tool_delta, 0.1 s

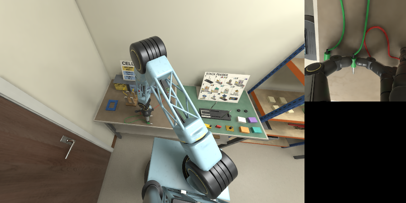R -43 993 474, 7 100 4, -9 -3 100, 5, tips 0 -19 156, 30 115 165, 0 9 159, -30 112 167. Camera 1008, 0 84 55, 100 0 0

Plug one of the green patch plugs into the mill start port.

R498501479500500499495t500517490i500492505m500473481r500497502
